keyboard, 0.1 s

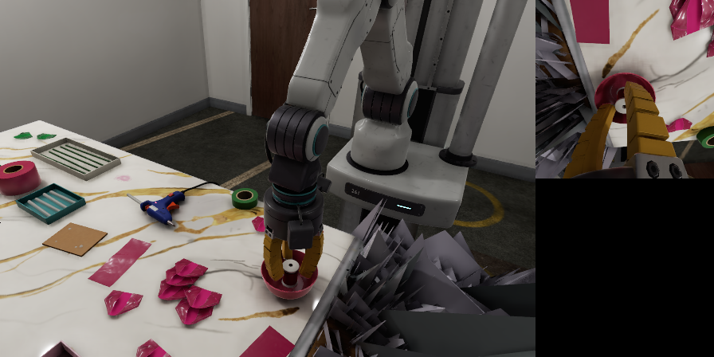R 39 423 397, 0 100 0, -92 0 40, 32. Camera 466, 0 53 85, 100 0 0

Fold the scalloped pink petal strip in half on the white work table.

> r7 w1 z7
